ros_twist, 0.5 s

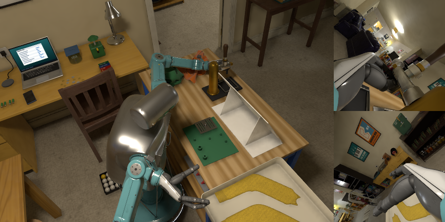R 408 -358 409, 93 37 0, 35 -89 -29, 96, tips 15 -12 123, 21 106 124, 4 106 125. L 480 564 164, 62 -77 16, -78 -63 0, 6, tips 15 -30 124, 16 -59 124, 7 -43 68. Base. Camera 461 -762 1223, -20 65 -73, 98 18 -11

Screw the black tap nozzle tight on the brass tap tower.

right_twist: {linear: {x: 0.000, y: 0.000, z: 0.000}, angular: {x: 0.00, y: 0.00, z: 0.00}}
right_gripper: {position: 0.096}
right_thumb: {thumb_x: 0.000, thumb_y: 0.000, thumb_z: 0.000}
right_index: {index_x: 0.000, index_y: 0.000, index_z: 0.000}
right_middle: {middle_x: 0.000, middle_y: 0.000, middle_z: 0.000}
left_twist: {linear: {x: -0.006, y: -0.001, z: 0.001}, angular: {x: -0.01, y: 0.01, z: 0.71}}
left_gripper: {position: 0.000}
left_thumb: {thumb_x: 0.000, thumb_y: 0.000, thumb_z: 0.000}
left_index: {index_x: 0.000, index_y: 0.000, index_z: 0.000}
left_middle: {middle_x: 0.000, middle_y: 0.000, middle_z: -0.006}
cmd_vel: {linear: {x: 0.000, y: 0.000}, angular: {z: 0.000}}
